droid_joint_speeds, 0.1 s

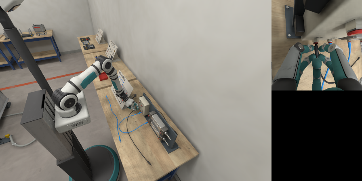R joints -26 66 101 86 -40 77, 604 87 75, 48 -48 -73, -76 -65 -8, 22, tips 0 -26 147, 21 -7 146, 5 10 142, 12 -17 93, -9 -1 142. Torso joints 920. Base. Camera 224 -696 1090, 33 68 -65, 90 -43 1

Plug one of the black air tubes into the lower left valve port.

[0.02, 0.01, -0.06, 0.04, 0.01, -0.07, 0.95, 0.000, 0.000, 0.000, 0.000, 0.000, 0.000, 0.000, 0.000, 0.000, 0.000, 0.000, 0.000, 0.000, 0.000, 0.000, 0.000, 0.000, 0.000, 0.00]
